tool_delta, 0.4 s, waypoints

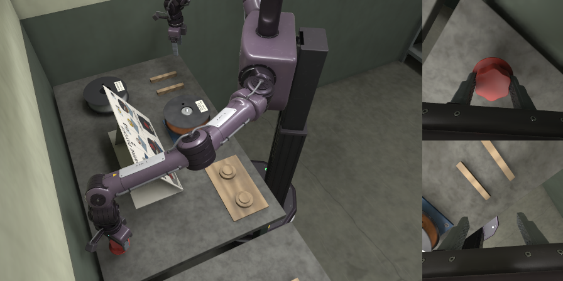R -148 950 1337, 0 100 0, 16 0 99, 75. L -299 1095 467, -1 100 -1, -86 -1 52, 51. Base. Camera 1173, 0 77 64, 100 -1 0

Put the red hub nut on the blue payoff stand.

R500500500500500500500 L442557374489512469490 B500500500
